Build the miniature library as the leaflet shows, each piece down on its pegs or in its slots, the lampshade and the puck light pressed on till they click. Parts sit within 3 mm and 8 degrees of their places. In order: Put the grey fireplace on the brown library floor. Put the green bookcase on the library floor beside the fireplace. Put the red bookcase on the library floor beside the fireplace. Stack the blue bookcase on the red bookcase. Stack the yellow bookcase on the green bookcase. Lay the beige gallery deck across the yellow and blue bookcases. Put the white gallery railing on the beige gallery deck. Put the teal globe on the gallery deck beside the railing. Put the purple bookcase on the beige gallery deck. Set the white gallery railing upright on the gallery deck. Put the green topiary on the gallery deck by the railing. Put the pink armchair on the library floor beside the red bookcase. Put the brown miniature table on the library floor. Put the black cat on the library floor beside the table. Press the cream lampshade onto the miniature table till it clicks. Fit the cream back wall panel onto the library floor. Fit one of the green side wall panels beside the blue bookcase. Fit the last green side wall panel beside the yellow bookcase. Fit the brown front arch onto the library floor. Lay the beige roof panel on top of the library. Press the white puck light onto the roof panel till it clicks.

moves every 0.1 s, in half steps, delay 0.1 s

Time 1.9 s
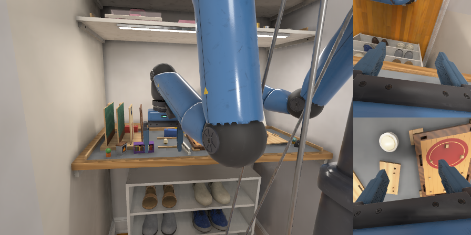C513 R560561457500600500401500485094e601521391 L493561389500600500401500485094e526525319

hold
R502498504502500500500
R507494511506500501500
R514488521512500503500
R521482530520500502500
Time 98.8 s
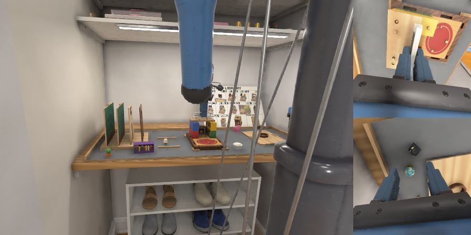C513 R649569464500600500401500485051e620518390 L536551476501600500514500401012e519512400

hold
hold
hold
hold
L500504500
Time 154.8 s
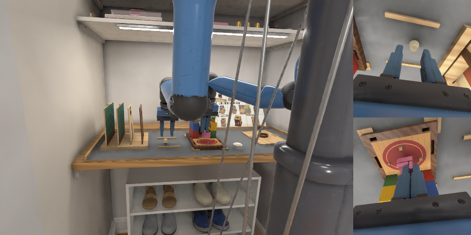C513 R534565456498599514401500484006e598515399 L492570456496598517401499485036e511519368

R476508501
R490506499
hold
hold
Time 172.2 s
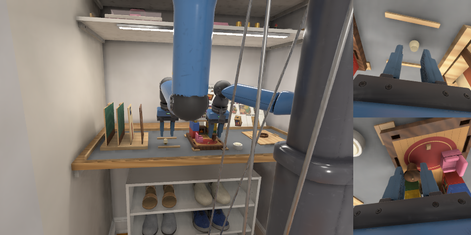C513 R548571459497596526401500487031e610518390 L492570456496598517401499485036e511519368

hold
hold
R500502500
hold
R500502500
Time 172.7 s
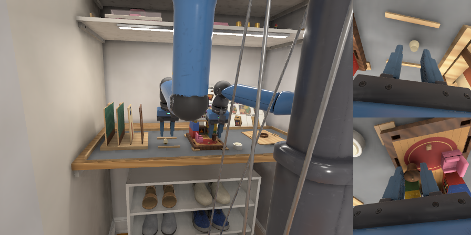C513 R548572459497597526401500487031e610518390 L492570456496598517401499485036e511519368

R500504500
R500504500
R500504500
hold
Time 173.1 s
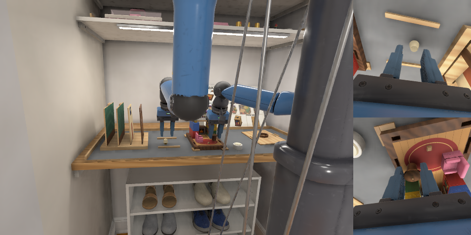C513 R548572459497597526401500487031e610518390 L492570456496598518401499485036e511519368

hold
R500502500
hold
R498502500
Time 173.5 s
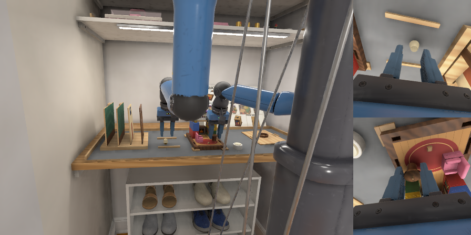C513 R549573459497597526401500487031e610518390 L492570456496598517401499485036e511519368

hold
R498502500
hold
R500502500
R500502500
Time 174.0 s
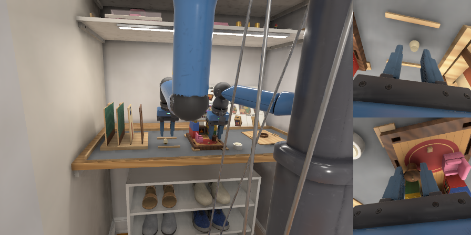C513 R549573459497596526401500487031e610518390 L492570456496598518401499485036e511519368

R500502500
R498504500
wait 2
R500500500
hold
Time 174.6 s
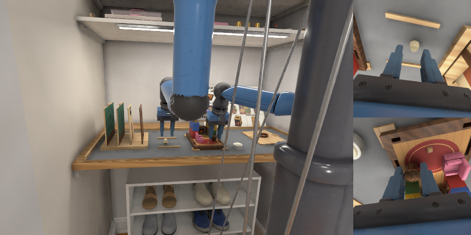C513 R548573459497596526401500487031e610518390 L492570456496598518401499485036e511519368

hold
hold
hold
hold
hold
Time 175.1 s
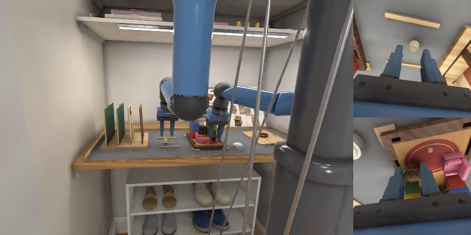C513 R549573459497596526401500487031e610518390 L492570456496598518401499485036e511519368

hold
R500500500500500500514
hold
hold
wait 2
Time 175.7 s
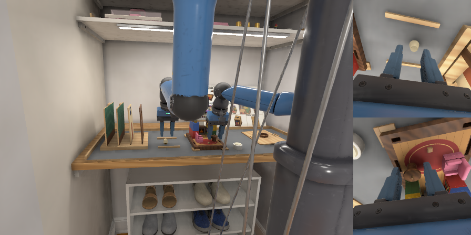C513 R548573459497596526401500487045e610518390 L492570456496598517401499485036e511519368

hold
R500490496
R501480494
R507468489
R518460484498498498503
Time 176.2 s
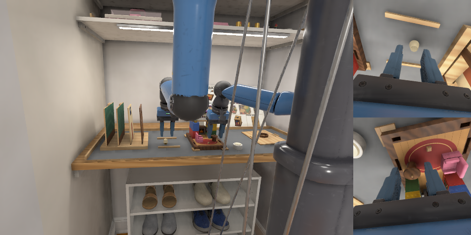C513 R549571458497596526401500487045e610518390 L492570456496598517401499485036e511519368

R543468487496492498500
R566482493494486499497
R580490495492484497500
R584492497490482497496
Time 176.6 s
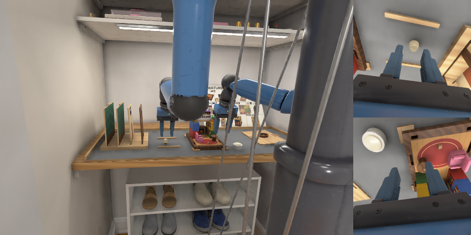C513 R557564455496597523402500481048e615519385 L492570456497598517401499485036e511519368

R582492497490482497500
R578492497492484497497
R578492496492484497500
R580494495492484497500
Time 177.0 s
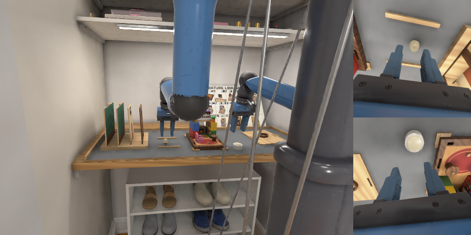C513 R576563455495599515405500468044e620518379 L492570456496598517401499485036e511519368

R580498497494482497500
R581500501495482494500
R583504503495484494500
R583506505496484496500
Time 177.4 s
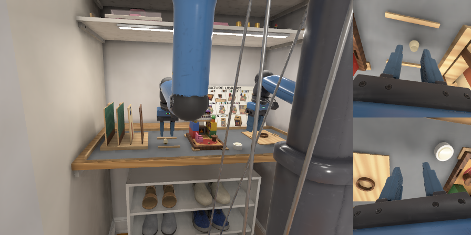C513 R594562454495599509411500455039e620518374 L492570456497598518401499485036e511519368

R585506505496482496503
R585508503495482494496
R583508505495482494500
R583506505495484494500
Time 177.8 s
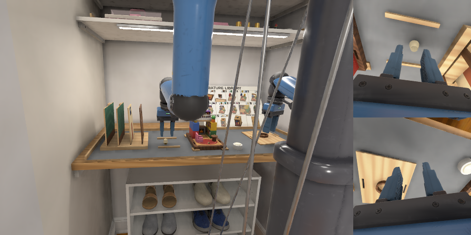C513 R612563455496600505418500443040e618518373 L492570456497598518401499485036e511519368

R583506505497484494500
R583506505497482494500
R585506505496482496500
R585508505496484496500
